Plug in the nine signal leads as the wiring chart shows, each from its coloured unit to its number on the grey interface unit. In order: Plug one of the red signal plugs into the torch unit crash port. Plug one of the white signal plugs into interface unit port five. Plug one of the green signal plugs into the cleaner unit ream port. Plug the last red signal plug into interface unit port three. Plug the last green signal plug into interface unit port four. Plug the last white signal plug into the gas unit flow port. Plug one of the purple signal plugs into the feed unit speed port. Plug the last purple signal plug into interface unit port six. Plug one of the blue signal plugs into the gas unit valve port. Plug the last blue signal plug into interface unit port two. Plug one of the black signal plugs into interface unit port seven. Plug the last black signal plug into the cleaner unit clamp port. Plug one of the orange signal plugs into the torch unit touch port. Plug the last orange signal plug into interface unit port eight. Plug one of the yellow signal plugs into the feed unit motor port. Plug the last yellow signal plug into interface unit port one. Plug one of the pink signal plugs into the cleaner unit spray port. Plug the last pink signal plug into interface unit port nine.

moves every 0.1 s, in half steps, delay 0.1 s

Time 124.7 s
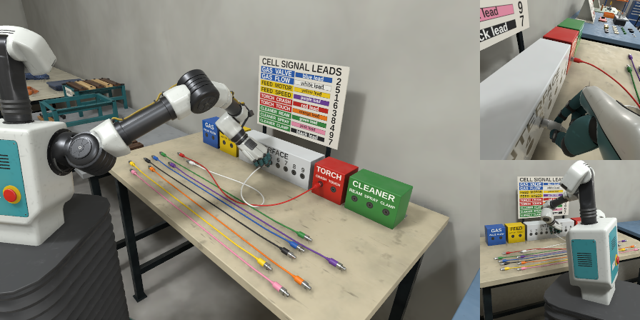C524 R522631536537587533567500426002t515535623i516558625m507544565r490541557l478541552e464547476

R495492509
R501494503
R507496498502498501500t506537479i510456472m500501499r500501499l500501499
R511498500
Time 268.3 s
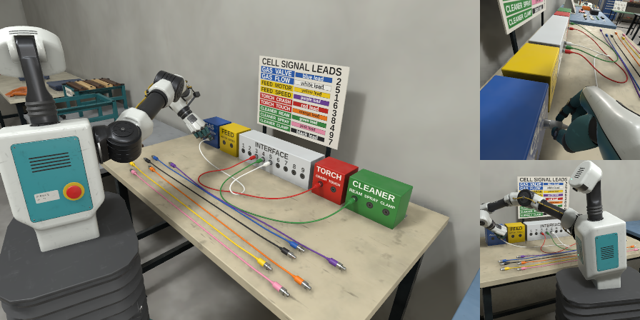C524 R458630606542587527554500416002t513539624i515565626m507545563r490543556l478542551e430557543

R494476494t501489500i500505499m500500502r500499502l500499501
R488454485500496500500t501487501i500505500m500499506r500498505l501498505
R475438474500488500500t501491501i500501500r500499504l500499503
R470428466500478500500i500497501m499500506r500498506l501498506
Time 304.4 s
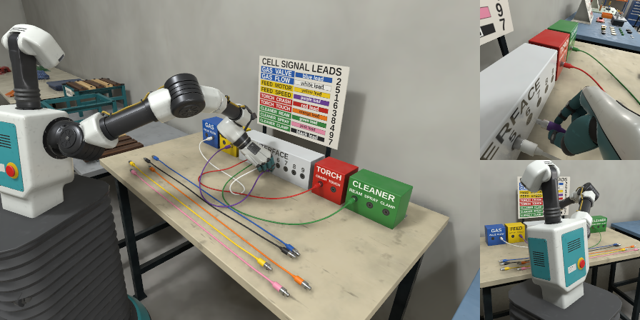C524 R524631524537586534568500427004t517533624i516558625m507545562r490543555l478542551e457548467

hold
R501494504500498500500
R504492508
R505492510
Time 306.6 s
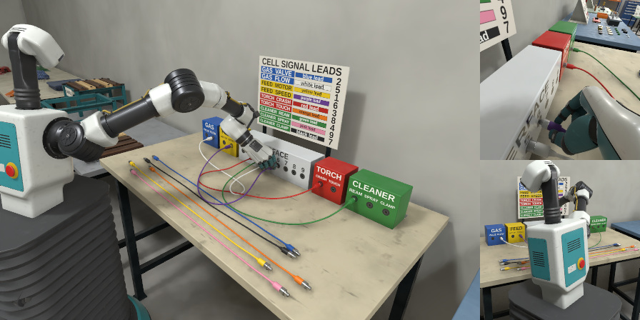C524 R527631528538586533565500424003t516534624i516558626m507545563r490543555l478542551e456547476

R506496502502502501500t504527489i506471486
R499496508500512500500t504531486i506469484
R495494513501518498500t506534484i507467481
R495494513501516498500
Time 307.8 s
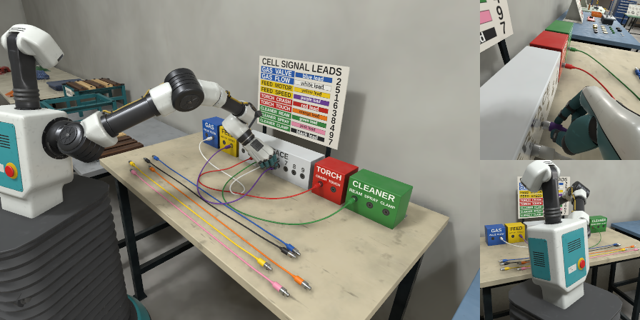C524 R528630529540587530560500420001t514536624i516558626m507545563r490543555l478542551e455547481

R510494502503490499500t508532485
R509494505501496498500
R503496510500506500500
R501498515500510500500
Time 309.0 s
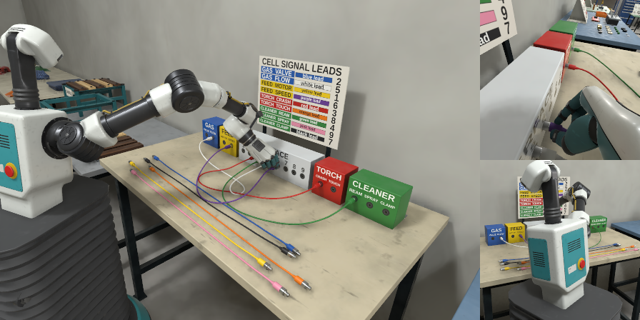C524 R529630529539587531562500422001t515535624i516557625m507545563r490543555l478542551e455547481

hold
hold
R499496502t508525490i505474488
R498496499t503509497i502491497
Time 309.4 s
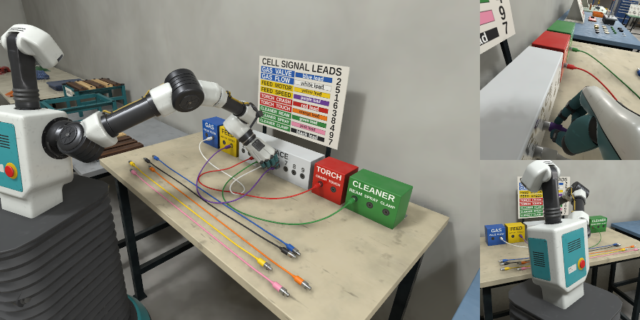C524 R529630529540587531561500421001t515535624i516558625m507545563r490543555l478542551e455547481

Rt500499500i500501500
R498492499t500497500i500503500
R495476496t500495500i499504500
R487456489500498500500t501492500i499508499m500498503r500498504l500499504
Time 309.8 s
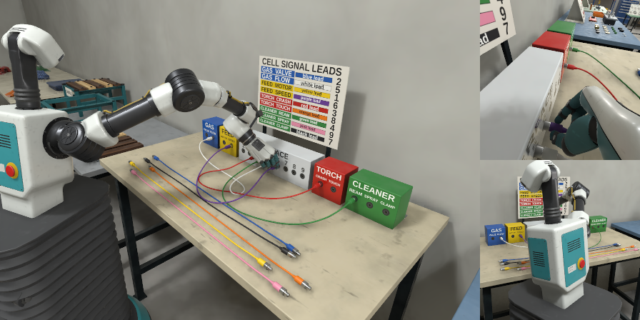C524 R529629529540587531561500421006t514532624i516561626m507545563r490543555l478542551e455546480

R476440478500494500500i499506500m500499503l500499503
R464438470500488500500t500497500m500499507r500498507l501498506
R454456479499474502500m500501505l500499503
R448480498499458504500m500500504r500500502l500500503
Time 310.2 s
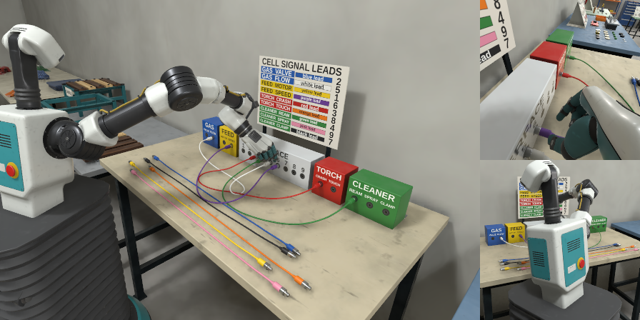C524 R523618525536587534568501427014t515527624i515567626m507543569r490541562l478540556e455544463

R441504528498442506500m499500502r500500502l500500502
R437518550500434506500m499500502r500500502
R431516562501430503500m500500502
R430506564503432497500m500500502r500500502l501500501
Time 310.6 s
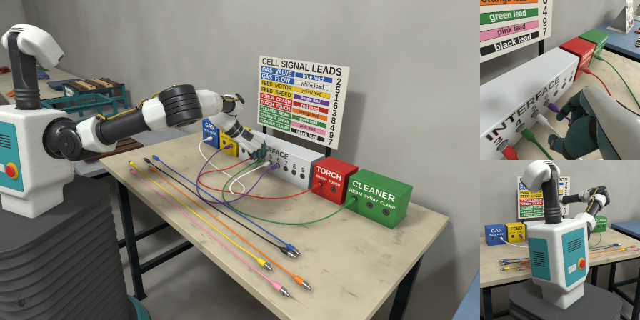C524 R510621534515588545593503464014t515527624i515567626m506544572r490541564l478540558e458554449

R433498556504440495500m500500502
R446496544505452493500m500500502r500499501
R467496526504474495500r500499501
R486498510503490499500
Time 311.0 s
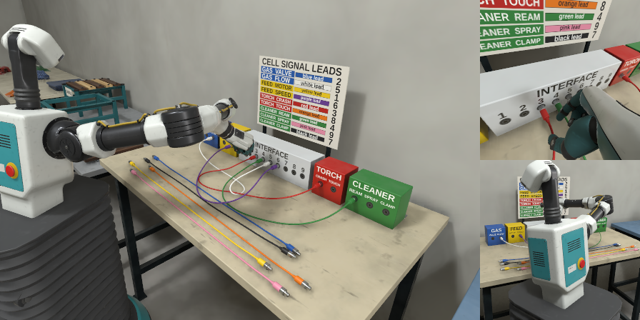C524 R499621543502587550600500496014t515527624i515567626m506543574r490540566l479540559e459563443

hold
hold
R500496500
hold
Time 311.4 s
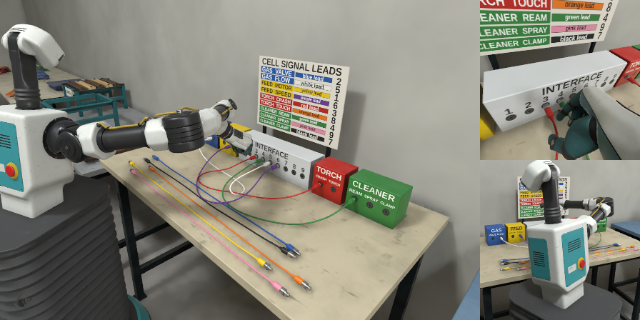C524 R499621544501586550600500497014t515527624i515567626m506543574r490540566l479540559e459564443

hold
hold
B498500503
B492499510
B484498522
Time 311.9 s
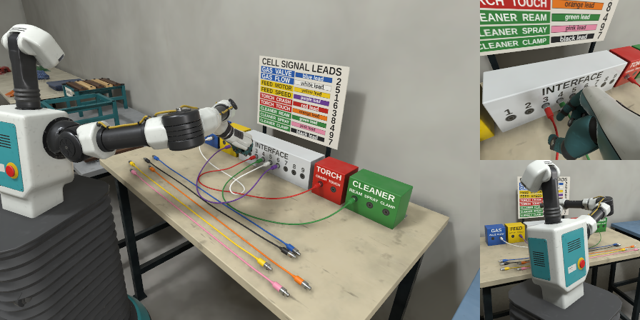C524 R498622545501587550600500498014t515527624i515567626m506543574r490540566l479540559e459564443

B475497534
B466495545
B459494555
B453493563
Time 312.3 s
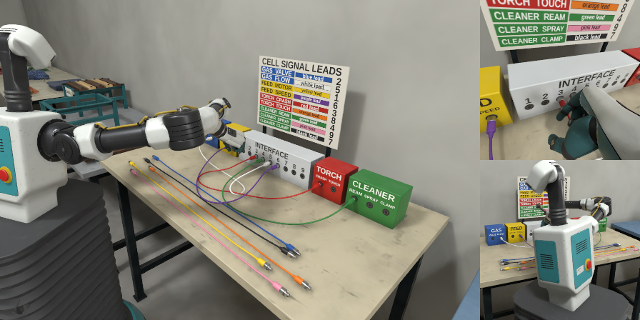C524 R487621551496586550600500509014t515527624i515567626m506543574r490540566l479540559e459564446

B448491571
B445490575
B441489580
B441489581
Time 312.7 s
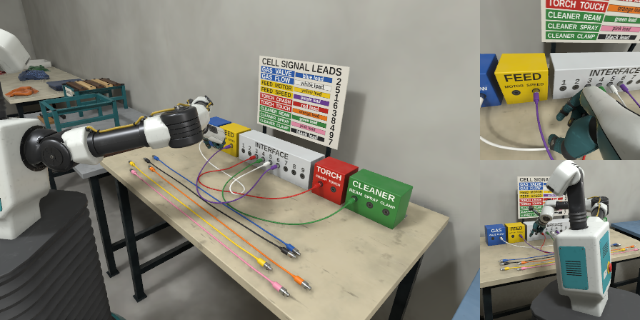C524 R463621558485586548596500529014t515527624i515567626m506543574r490540566l479540559e457564451

B440489582
B442490579
B445491575
B449491571
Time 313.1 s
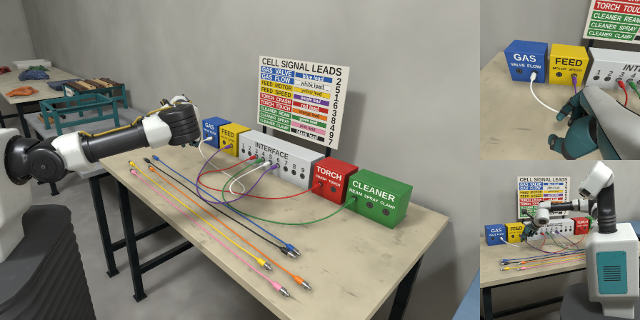C524 R435621561475586543586500550014t515527624i515567626m506543574r490540566l479540559e454564455

B455492562
B461494553
B468496544
B476497533
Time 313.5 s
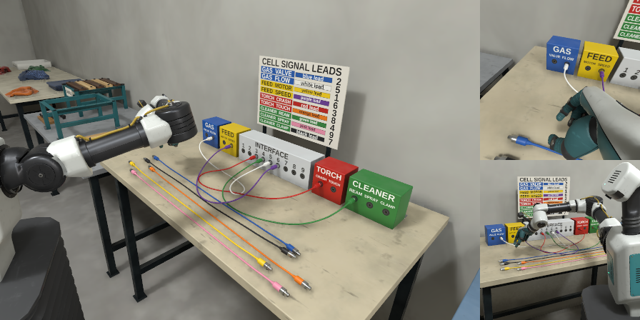C524 R415621558468586538576500565014t515527624i515567626m506543574r490540566l479540559e451563458

B485498521
B493499509
hold
hold
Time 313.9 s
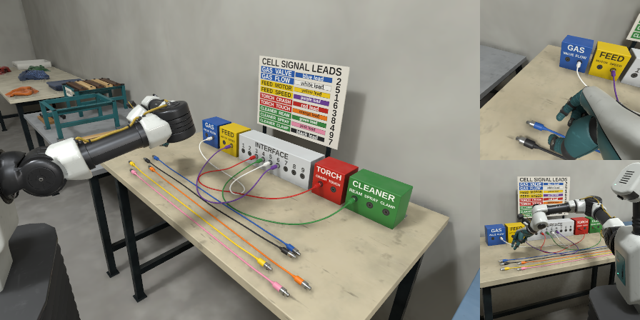C524 R408621557466586537573500569014t515527624i515567626m506543574r490540566l479540559e451563458

hold
hold
hold
R497508509500502500500t500502500i500496499
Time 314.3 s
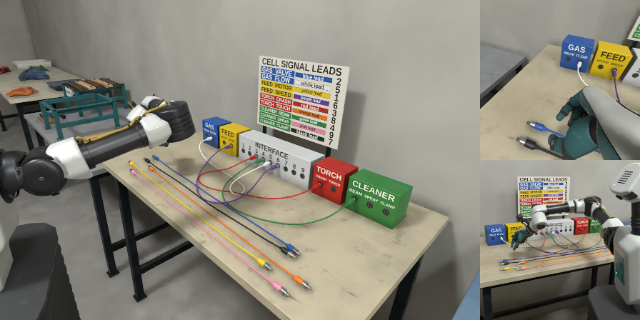C524 R408621557466586537573500568014t515527624i515567626m506543574r490540566l479540559e451564458

R492522523500504500500t501509498i501490497m500500499r500501498l500500499
R484530532500504500500t501503499i501496499m499500500r500501500l500499500
R482540543500506500500t501509498i501491498m500500498r500500498l500500499
R486548546500506500500t500497501i500504501m500500501r500500501l500500501
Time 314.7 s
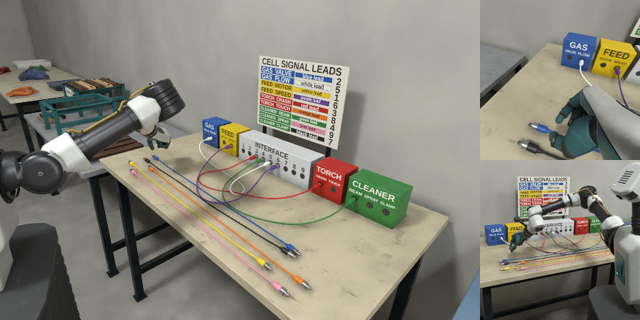C524 R406627563466586537574500567005t515532623i516561624m506543573r490541565l479539559e435546469

R488550532t500504500i500497500m500500499r500500499l500500499
R495542515t499494502i499507502m500500502r500500501l500500501
R499530502i499504501
R501520496
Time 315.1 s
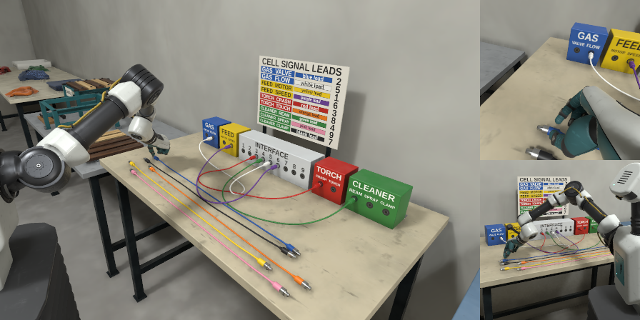C524 R405637569467587538576500565006t515532624i516562625m506543574r490540565l479539559e423544479

R499516496t500498500
R499512496
R499506497
hold
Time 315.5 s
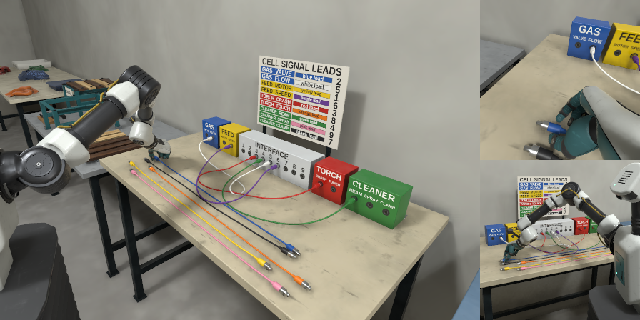C524 R405641569467586538576500565011t515529624i515564625m506543575r490540566l478539559e422545480

hold
Rt500503500i500499500
Rt500505500i500496500
Rt500505500
Rt500504500i500496500
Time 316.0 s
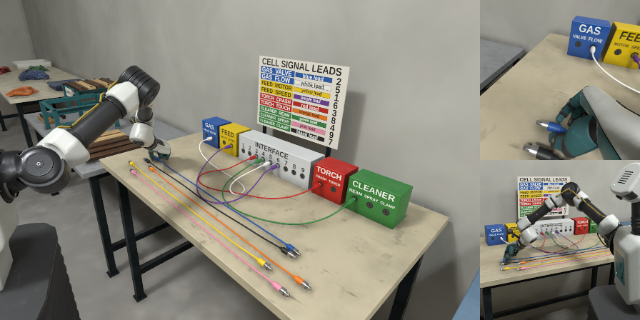C524 R405641569467586538576500565006t515532624i515562625m506543575r490540566l478539559e421545480

Rt500504500i500496500
Rt501505498i501495498m500500499
Rt501514495i502486495m500500497r500500498l500500498
Rt502522491i504479491r500500497l501500497
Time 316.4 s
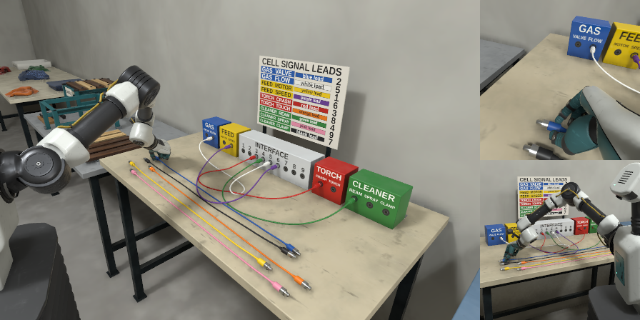C524 R405641569467586538576500565003t515534624i516560625m506543574r490540565l478539559e422545480

Rt502523491i504479491m500500497
Ri504478491m500500497r500500497l501501497
Rm500500497r500500497
Rt504521492m500500497l500500498
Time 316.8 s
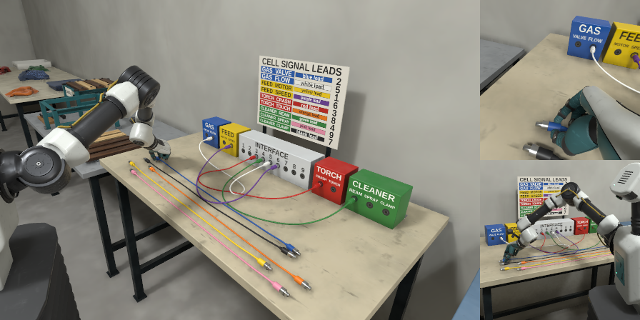C524 R405641569467586538576500565001t514535624i517559625m506544570r490540561l479540555e421545480

Rm500500497r500500497l500500498
hold
Ri502479491m500500497r500501497l500501498
hold
Rt505522491m500500497l500501498
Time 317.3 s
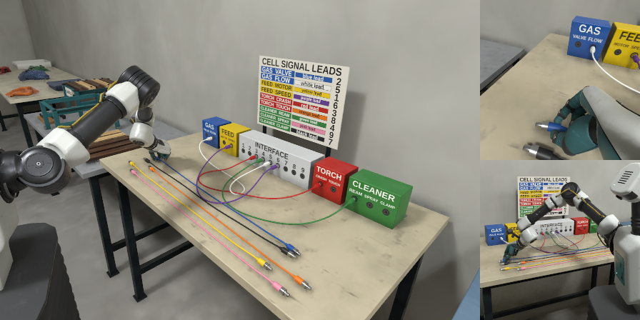C524 R405641569467586538576500565001t514535624i517558625m507544566r491541558l479541553e422545480

Rm500501498r499501499
hold
R499494497
Rm500501499r500501499l500501500
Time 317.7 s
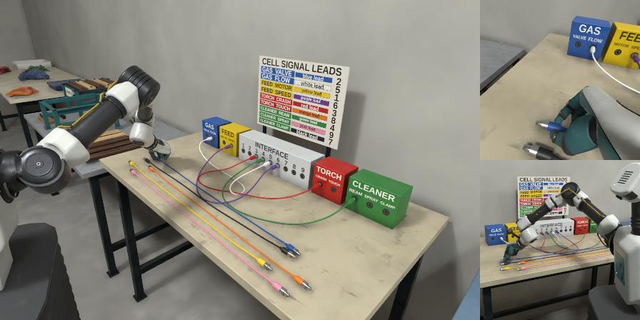C524 R405641569467586538576500565002t515535624i516559625m507545564r490542557l478541551e422545480

hold
hold
hold
R499474496
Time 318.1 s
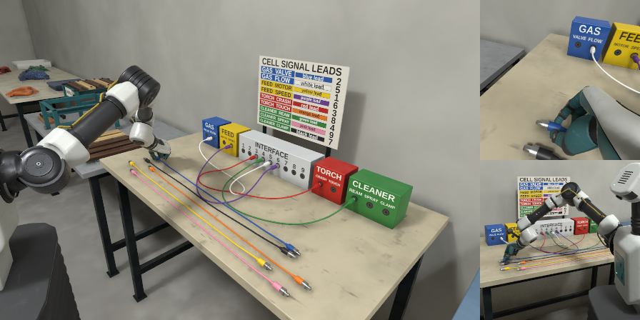C524 R405641569467586538576500565002t515535624i516559625m507545563r490542556l478542551e422545480

R501450496500504500500
R509432488500514500500
R516432480500530500500
R529448474500548500500
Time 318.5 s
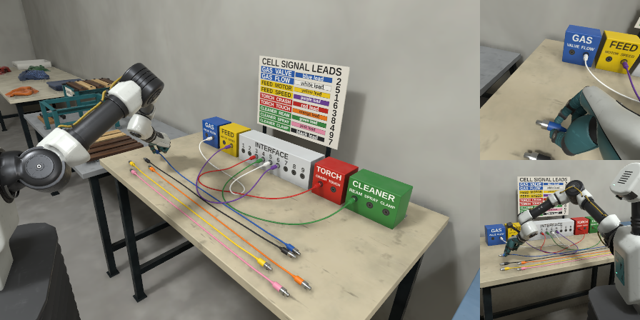C524 R407630567471586541582501557002t516535624i516559625m507545563r490542556l478542551e426542475

R536466472500564500500
R541478468500572500500
R541478468501574498500
R539478469500566500500
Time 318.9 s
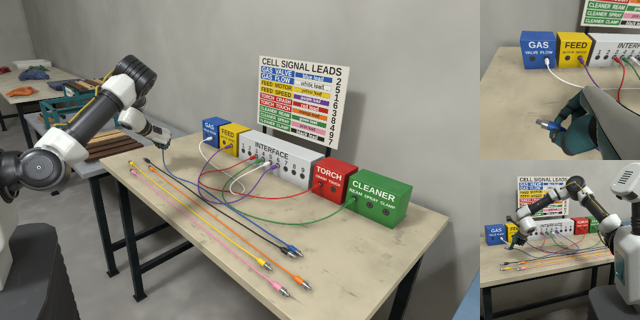C524 R416624562493586550599501514002t516535624i516559625m507545563r490542556l478542551e419537476

R532482476498556499500
R521488484498534499500
hold
hold
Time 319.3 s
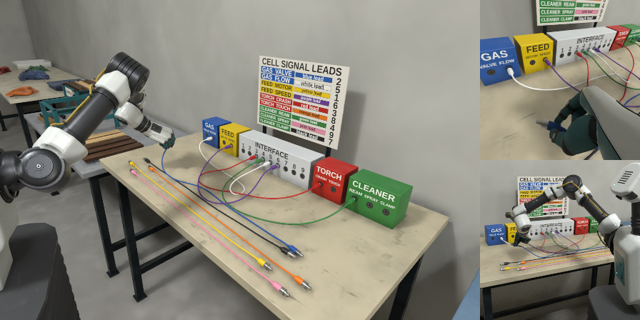C524 R421622559506587550599501487002t516535624i516559625m507545563r490542556l478542551e416536478

hold
hold
hold
hold
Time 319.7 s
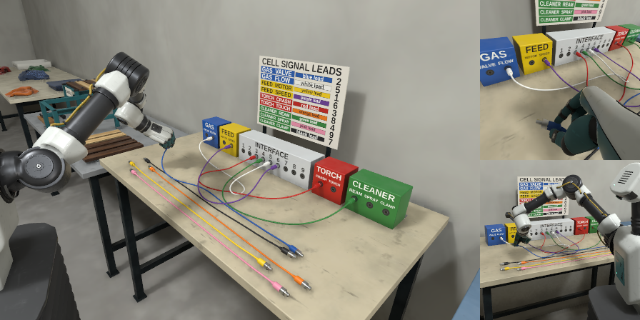C524 R421622559506587550599500487002t516535624i516559625m507545563r490542556l478542551e416536478

B501500500
B504501498
B509503495
B515505492
